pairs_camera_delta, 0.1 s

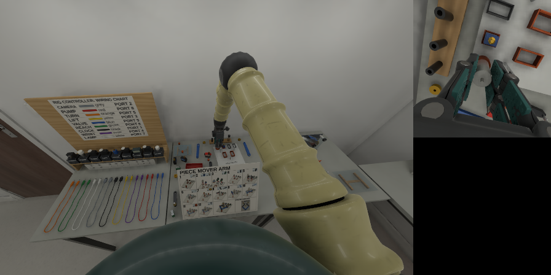R 88 47 1066, 0 71 71, 18 70 -69, 23. Base. Head -5 45. Camera 854, 0 -71 -71

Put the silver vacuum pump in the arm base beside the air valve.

position x=+1 y=+4 z=+4 grip=-23 | base forward=+0 left=+0 turn_left=+0.0
